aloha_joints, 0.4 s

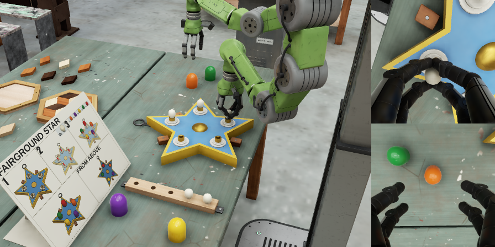R joints 22 19 32 54 131 133 20, 559 -388 175, 0 0 -100, 0 100 0, 82, tips 18 -49 147, 18 49 147, -18 49 147, -18 -49 147. L joints -51 -5 23 86 133 130 32, 317 -96 88, 0 -1 -100, 89 46 -1, 0, tips 19 3 146, 18 -7 147, -18 -5 146, -18 5 146. Torso joints 835. Base. Camera 29 1187 941, 28 -77 -57, -94 -34 0
[-0.890, -0.093, 0.396, 1.506, 2.329, 2.266, 0.554, 0.00, 0.019, 0.003, 0.146, 0.018, -0.007, 0.147, -0.018, -0.005, 0.146, -0.018, 0.005, 0.146, 0.378, 0.336, 0.558, 0.937, 2.291, 2.315, 0.342, 0.65, 0.018, -0.049, 0.147, 0.018, 0.049, 0.147, -0.018, 0.049, 0.147, -0.018, -0.049, 0.147, 0.835, 0.000, 0.000, 0.000]

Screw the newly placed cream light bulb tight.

[-0.891, -0.139, 0.488, 1.441, 2.342, 2.240, -0.306, 0.00, 0.018, -0.012, 0.138, 0.018, 0.018, 0.133, -0.018, 0.018, 0.132, -0.018, -0.019, 0.133, 0.378, 0.336, 0.559, 0.937, 2.291, 2.315, 0.342, 0.65, 0.018, -0.049, 0.147, 0.018, 0.049, 0.147, -0.018, 0.049, 0.147, -0.018, -0.049, 0.147, 0.835, 0.000, 0.000, 0.000]
